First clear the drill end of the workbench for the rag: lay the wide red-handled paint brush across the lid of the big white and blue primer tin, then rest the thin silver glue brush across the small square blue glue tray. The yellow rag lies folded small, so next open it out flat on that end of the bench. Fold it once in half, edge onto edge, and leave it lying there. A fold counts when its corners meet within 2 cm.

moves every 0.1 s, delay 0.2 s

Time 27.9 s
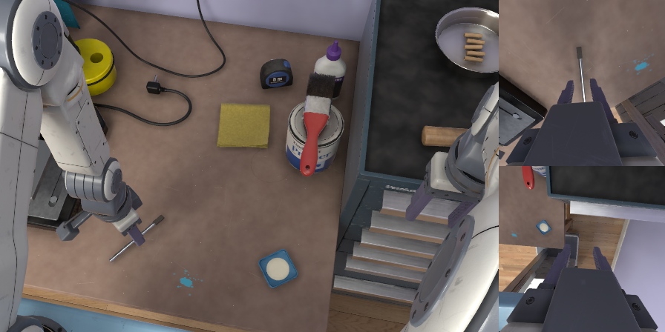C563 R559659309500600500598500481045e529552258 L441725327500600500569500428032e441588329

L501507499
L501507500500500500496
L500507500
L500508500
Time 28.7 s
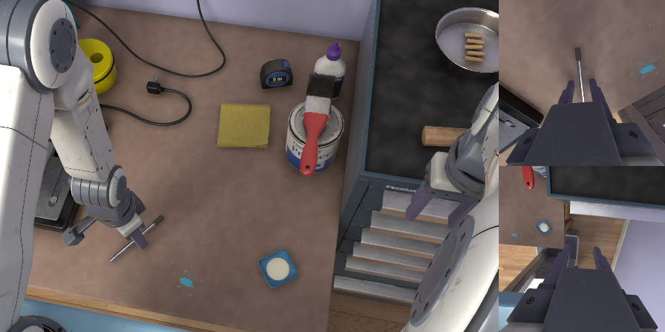C563 R559659309500600500598500481045e529552258 L441730326500600500569500428030e442593332

L500505500
L500503500
hold
hold
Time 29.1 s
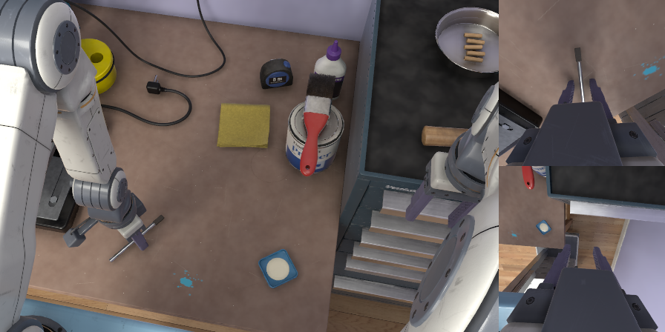C563 R559659309500600500598500481045e529552258 L441732326500600500569500428030e442595333

L500500500
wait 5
L500499500500500500495
hold
L500499500500501500495
hold
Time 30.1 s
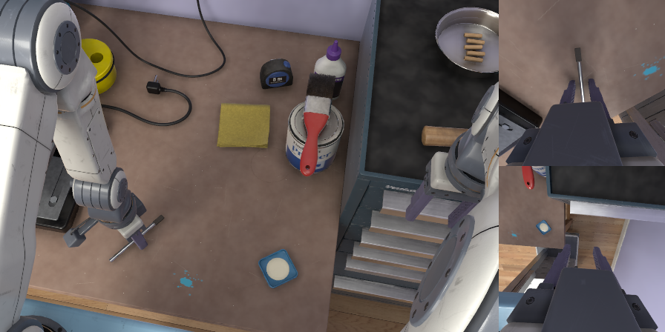C563 R559659309500600500598500481045e529552258 L441732326500600500569500428025e442595333

L500499500500500500495
hold
L500500500500500500495
hold
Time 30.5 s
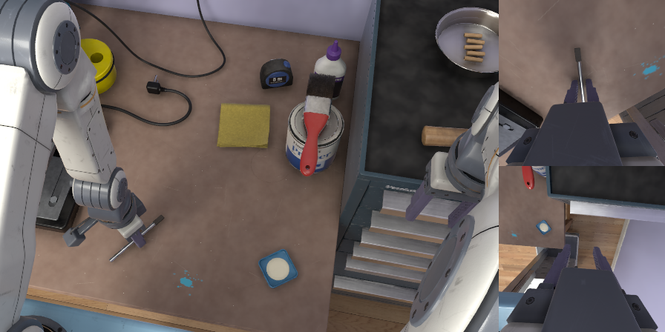C563 R559659309500600500598500481045e529552258 L441731326500600500569500427015e442595333

L500500500500500500497
hold
L500500500500500500497
hold
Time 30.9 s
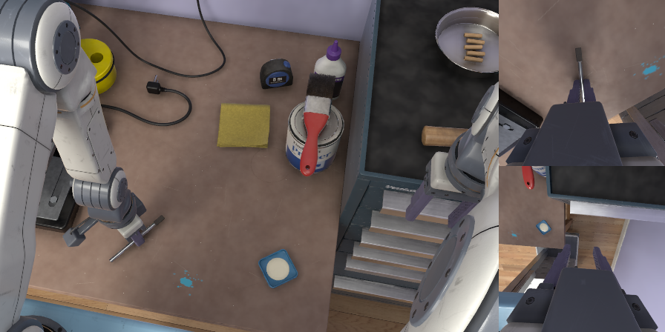C563 R559659309500600500598500481045e529552258 L441732326500600500569500427007e442595333

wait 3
L501493499
L503485499
L504479499
L505478499
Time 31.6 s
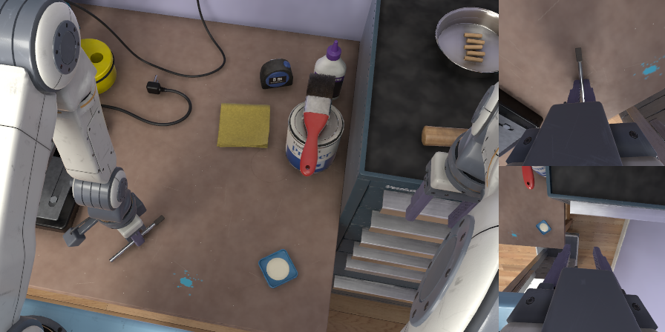C563 R559659309500600500598500481045e529552258 L441731326500600500569500427007e443593332

L507480498
L511483498
L516486497500501500500
L521487497500502500500
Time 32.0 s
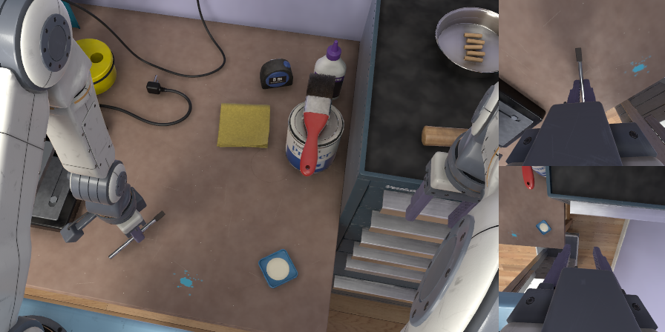C563 R559659309500600500598500481045e529552258 L443723326500600500569500427007e444586327

L526488495500504500500
L532488494500505500500
L536490492500506500500
L540492492500507499500
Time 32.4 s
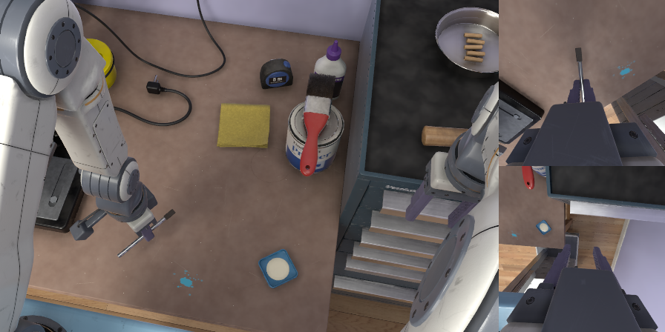C563 R559659309500600500598500481045e529552258 L451719325500600501566500425007e451581322

L542494490500507499500
L543495490500507500500
L542497490500507500500
L541499491500507500500
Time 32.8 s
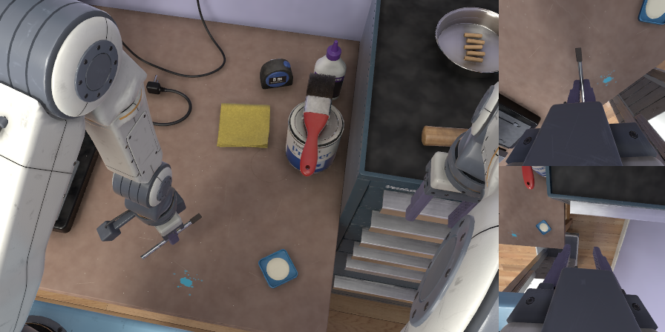C563 R559659309500600500598500481045e529552258 L464716322500600501560500420007e462579315

L541501490500506500500
L541501490500506500500
L542502490500506500500
L542502490500507500500
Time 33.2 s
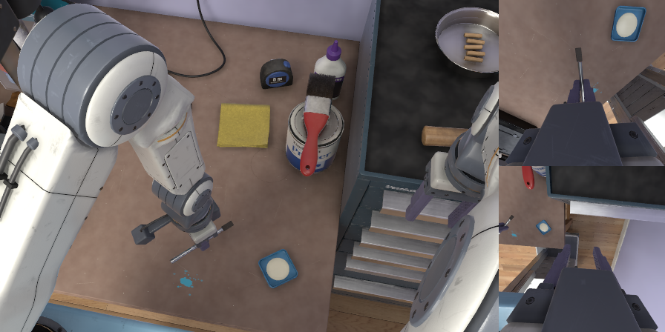C563 R559659309500600500598500481045e529552258 L478716318500600501554500416007e471580308

L540503490500506499500
L538504491500506499500
L535504491500505499500
L532504492500504500500
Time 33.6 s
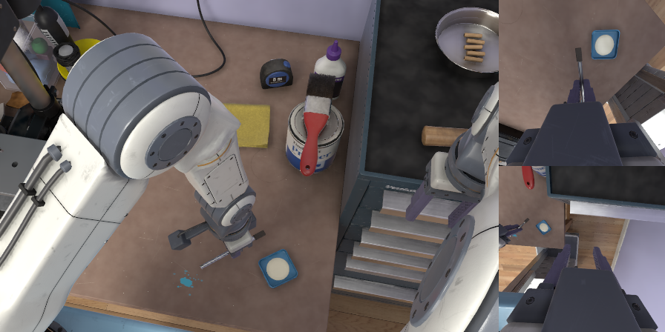C563 R559659309500600500598500481045e529552258 L492717315500600501548500412007e479582303

L529504492500503500500
L525505494
L520507495
L517510497500501499500
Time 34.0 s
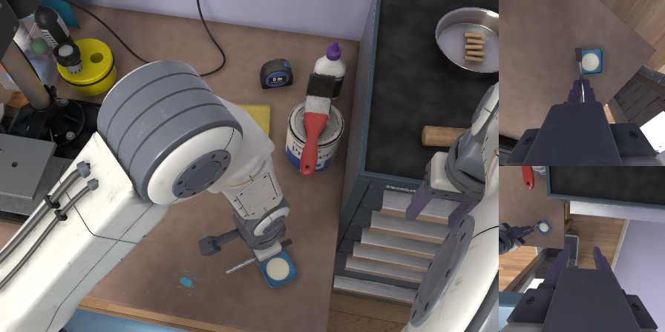C563 R559659309500600500598500481045e529552258 L503718312500600501543501410007e485585299

L513513498
L510515498
L507512499
hold
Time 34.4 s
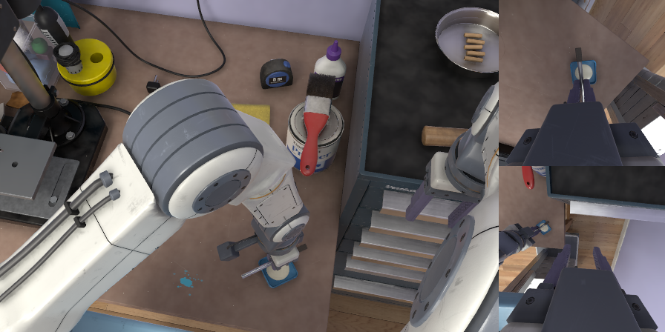C563 R559659309500600500598500481045e529552258 L509722311501600501542500409007e488590298

hold
hold
hold
hold
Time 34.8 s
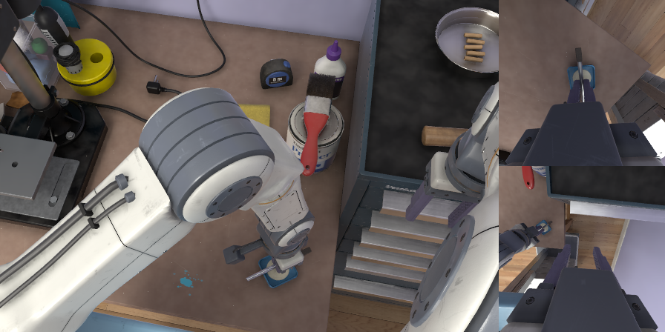C563 R559659309500600500598500481045e529552258 L510724311501600501542500409007e489591299

L499502499
L499503499500500501500
L499503499
L499503500
L499502500
L499503500
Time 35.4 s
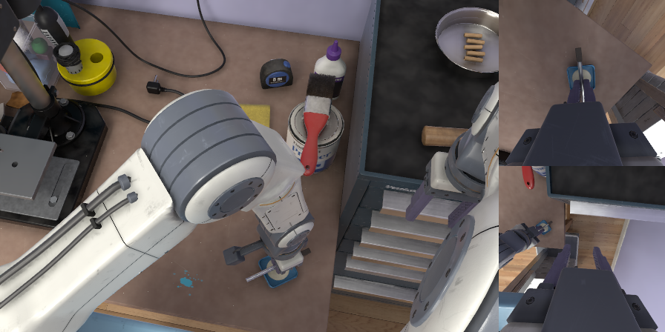C563 R559659309500600500598500481045e529552258 L510725311500600501542500409007e490592299

hold
L499503499
L500503499
L500504499
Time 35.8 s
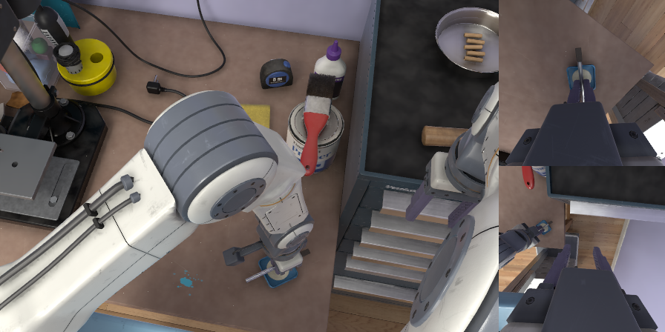C563 R559659309500600500598500481045e529552258 L509726311500600501542501409007e490593299

L500503500
L499503500
L499503500
L499503500
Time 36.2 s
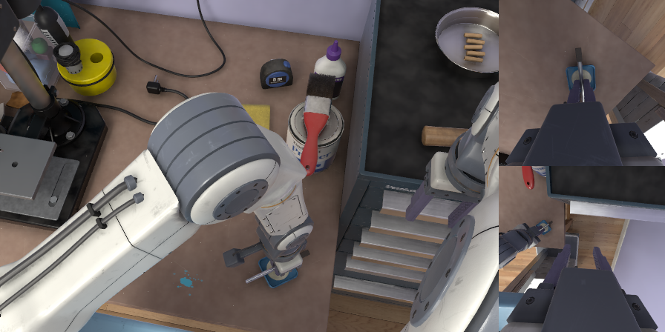C563 R559659309500600500598500481045e529552258 L509727311500600501542501409007e491594299

L500503500
L500503500
L500503500
L500503500
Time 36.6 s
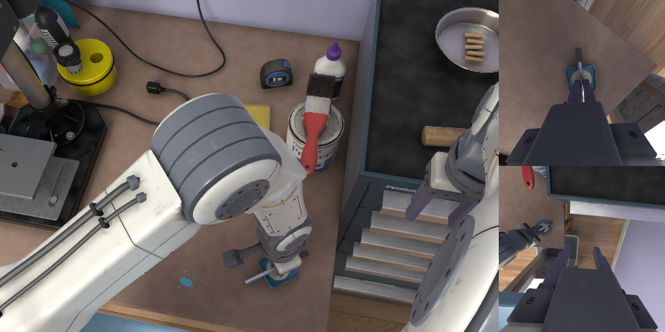C563 R559659309500600500598500481045e529552258 L509728311500600501542501409007e491595299

L500503500
L500504500
L500504500
L500503500
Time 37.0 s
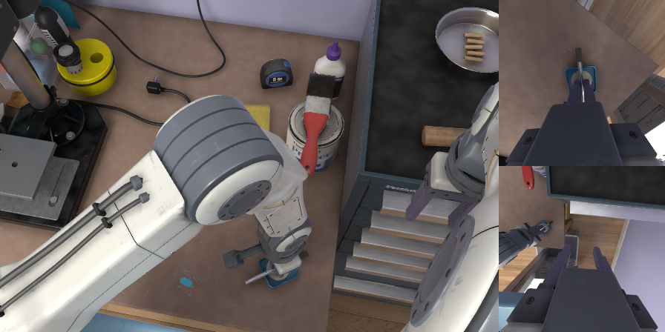C563 R559659309500600500598500481045e529552258 L509730311500600501542501409007e492596300

L500500500
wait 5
L500500500500500500503
hold
L500500500500500500507
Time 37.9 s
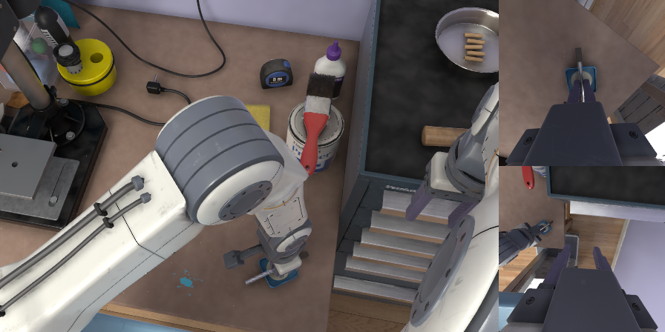C563 R559659309500600500598500481045e529552258 L509730311500600501542501409007e492596300

hold
hold
hold
L500499500500500500506
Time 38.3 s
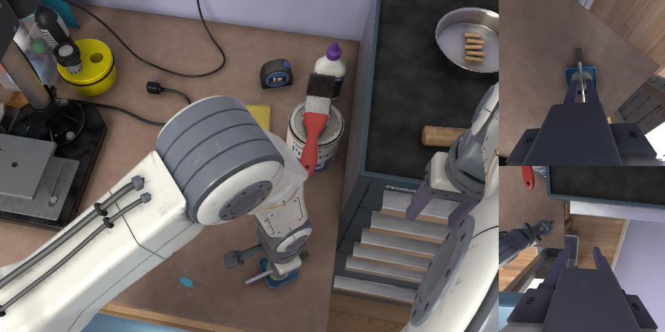C563 R559659309500600500598500481045e529552258 L509730311500600501542501409016e492596300

hold
L500497500
L501493500
L501487500
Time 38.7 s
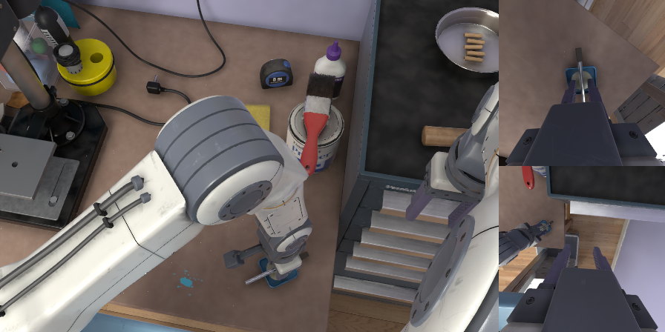C563 R559659309500600500598500481045e529552258 L509729311500600501542501409022e491595300

L500479500
L499474500
L497472500
L496473501
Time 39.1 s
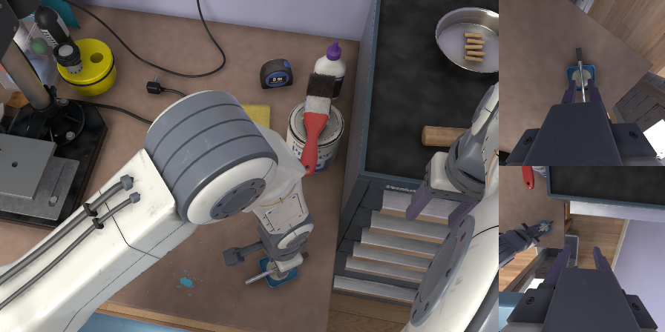C563 R559659309500600500598500481045e529552258 L509723311500600501542501409022e489590298

L494477501
L495483501
L496491500
hold
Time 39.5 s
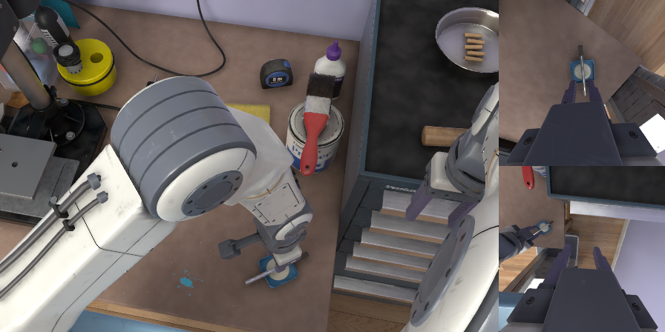C563 R559659309500600500598500481045e529552258 L508715311500600501542501409022e485584296

hold
hold
R494500504500497500500 L494496502500500500504
R489501507500494500500 L487491505500500500503
R483502511500491500500 L481487507500501500500
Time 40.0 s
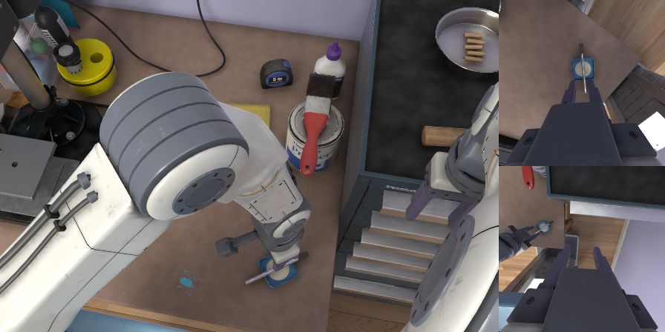C563 R559659309500600500598500481045e528552258 L507714311500600501542501409024e484582296

R481503513500490500500 L478485508
R479504515500489500500 L475484510
R477504516500488500500 L472483512499501500503
R476505518500487500500 L469483513
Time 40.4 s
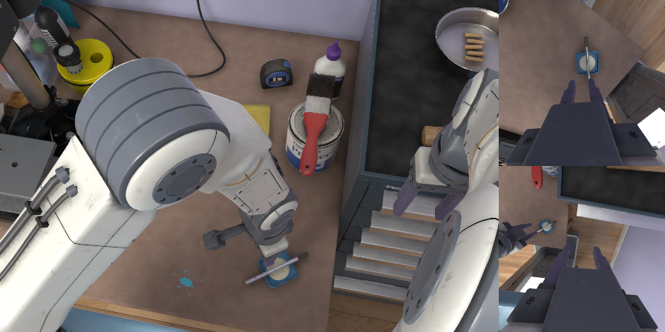C563 R554660313500600500600500491045e528553260 L501710313500600501542500409025e478578298

R475506519500486500500 L467484514500501501504
R474506520500485501500 L467486516500502501500
R474506521501484501500 L466488518
R473507523501484501500 L464490519500502500500
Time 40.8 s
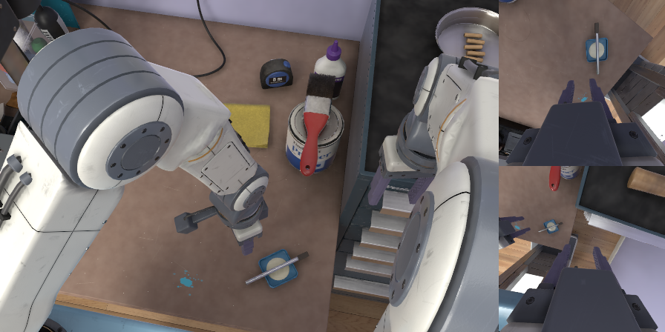C563 R546662319500600500600500506045e526554265 L491705318500600500541500409030e469572300

R472508524500483500500 L463492519500501500503
R471509526500483500500 L462494521500501500500
R470510527500482500500 L461496522500502500500
R470512528501482500500 L459497524
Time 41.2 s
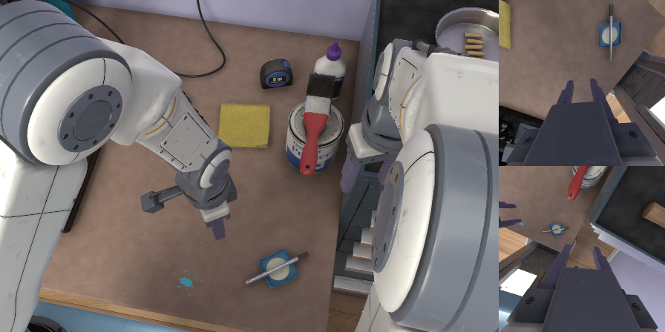C563 R537664327500600500597500525045e525556272 L479701324500600500539500408033e460569303

R470513528500482500500 L458497525500502501503
R470513528500481501500 L460497526
R471513529500481501500 L462498526501502501500
R471514530501481501500 L465498527
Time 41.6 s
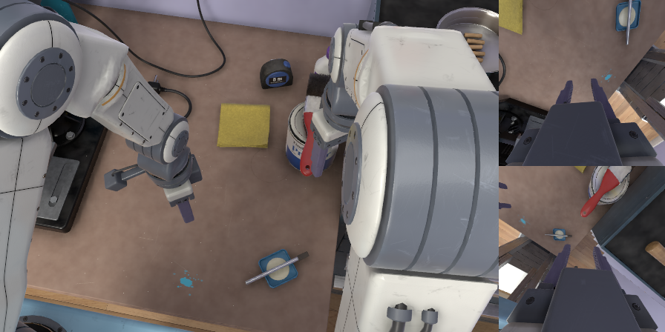C563 R527668336500600500589500545045e522559281 L465700333500600499537499407036e451569308

R470515531501481500500 L467498527500501500504
R471516531501481500500 L470499527500501500500
R472517531500481500500 L472500526500501500504
R472518532500481500500 L475503525
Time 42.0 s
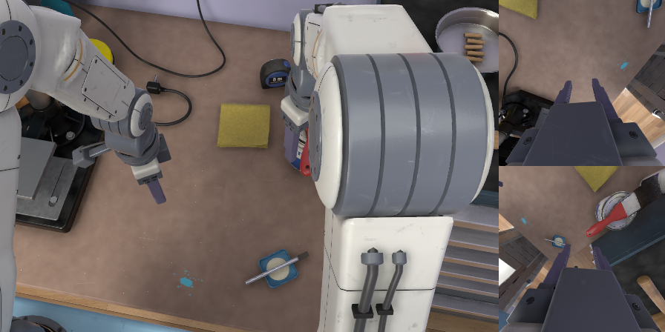C563 R517673347500600500577500564045e518565290 L453699342500600500535500406040e443570312

R472520532500481500500 L478505525500501501503
R472521531501481501500 L481508524
R473522530501481501503 L483509523500502501503
R472524530501481501500 L485510521
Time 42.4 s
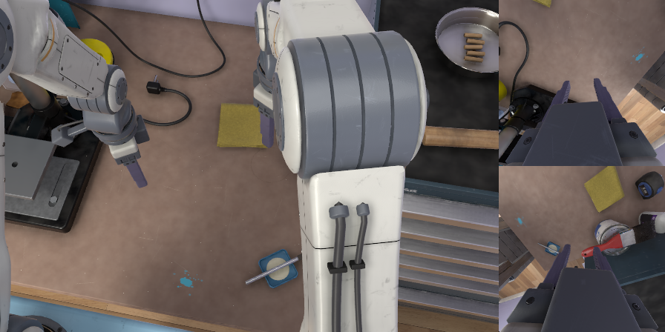C563 R507680358500600499560500580045e513574300 L445701351500600499534499406047e438573317

R471526531500481500492 L488511518501501500500
R469528532500481500500 L492508512
R469530532500481500494
R471532530501481500500
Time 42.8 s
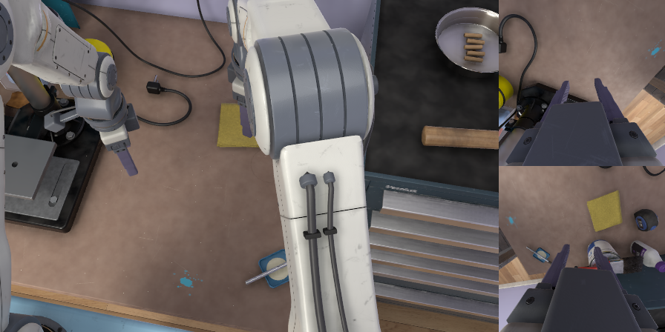C563 R497688368500600499541501591040e507585310 L440704357500600500533500406050e436577322

R474533528501483500500 L500500500
R478534524501485500500
R483534520501488501500
R488534514501490501500
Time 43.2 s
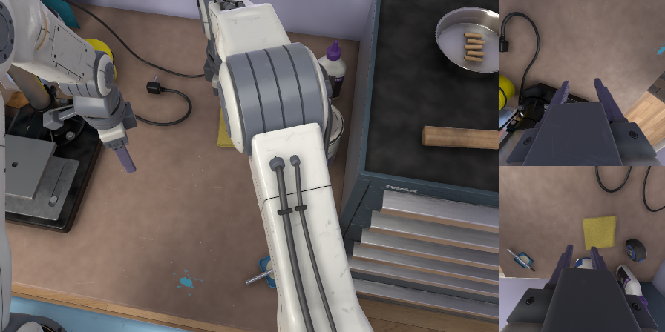C563 R488699378500600499520501598034e502601317 L439705358500600500533500406050e435577322

R493533510501493500503
R496532506500495500500
R498532505500496500495
R499530504
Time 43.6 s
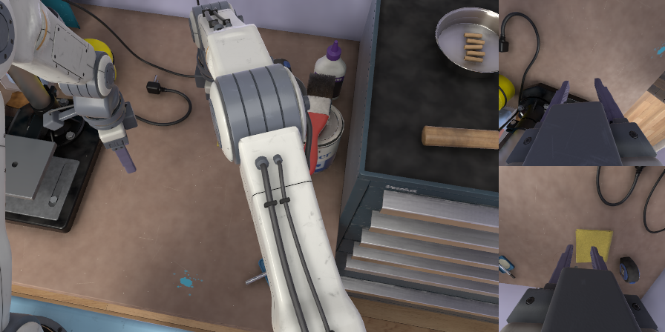C563 R484710383500600500509500600037e500613321 L439705358500600500533500406050e436577322

R500527503
R500518502501499500500
hold
R500503500
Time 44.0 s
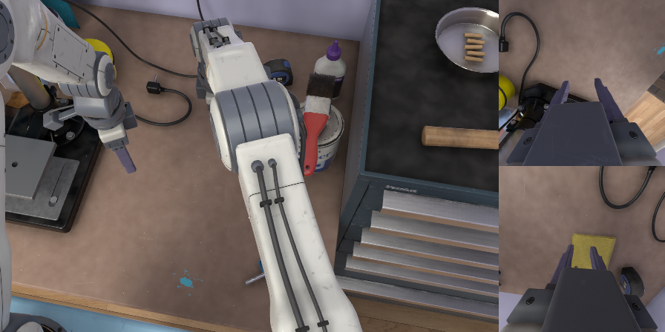C563 R483720385500600499506501600032e499621323 L439705358500600500533500406050e436577322

hold
hold
hold
R500500500
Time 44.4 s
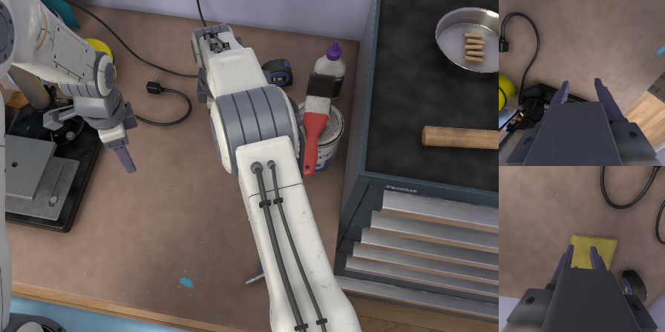C563 R483722385500600500505500600032e499621323 L439705358500600500533500406050e436577322

R500502500
R500503501
R499504501
R499504501
R499504500
R499504500
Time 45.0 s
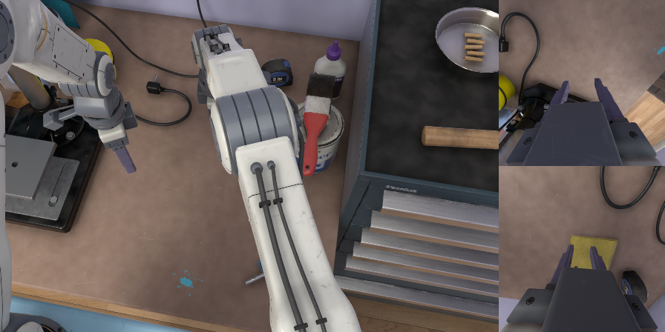C563 R483723385500600500506500600032e499623323 L439705358500600500533500406050e436577322

R500504500
R500504501
R500504501
R500504500
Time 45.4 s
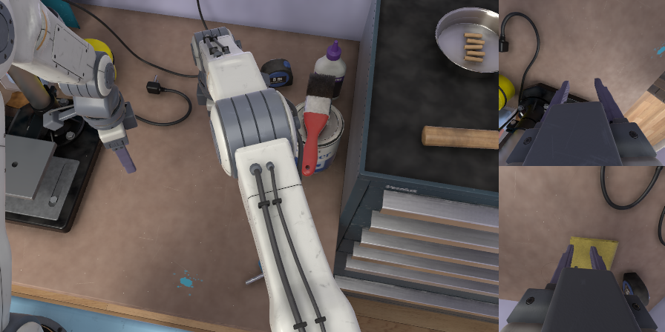C563 R483724385500600500506500600032e499624323 L439705358500600500533500406050e436577322

R500504499
R500503500
R500504500
R500504501
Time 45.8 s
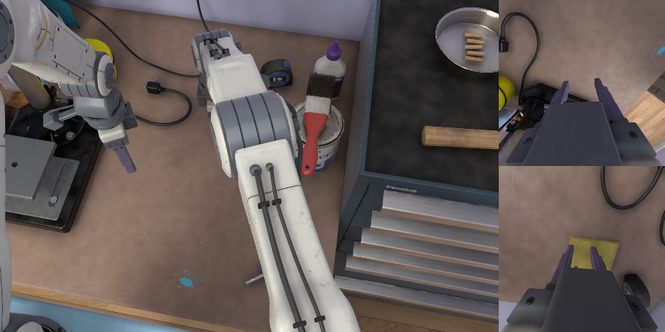C563 R483726385500600500506500600032e499625323 L439705358500600500533500406050e436577322

R500504500
R500503500
R499503500
R499504500
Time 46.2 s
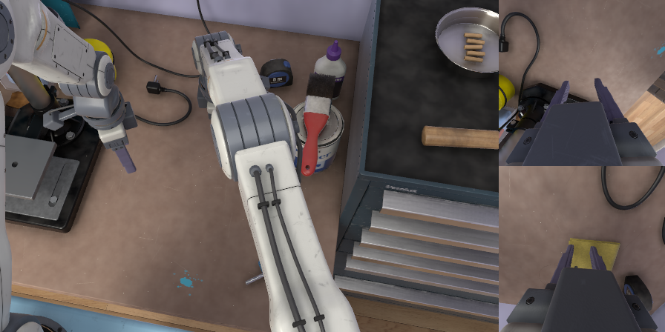C563 R483727385500600500506500600032e499627323 L439705358500600500533500406050e436577322

R499505500
R500505500
R501504500
R501504500
